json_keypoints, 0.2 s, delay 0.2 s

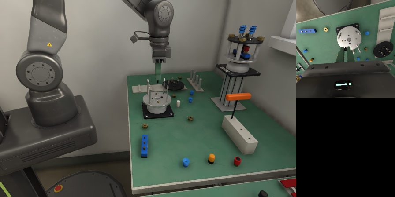R 443 -76 991, 0 0 -100, 45 89 0, 8. Base. Camera 119 -612 1259, 40 76 -51, 88 -47 -1
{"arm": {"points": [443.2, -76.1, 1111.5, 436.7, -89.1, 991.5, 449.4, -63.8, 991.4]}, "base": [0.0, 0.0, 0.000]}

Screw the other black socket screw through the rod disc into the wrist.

{"arm": {"points": [433.0, -48.5, 1046.8, 430.5, -58.4, 926.8, 434.6, -38.8, 926.8]}, "base": [0.1, 0.0, 0.000]}
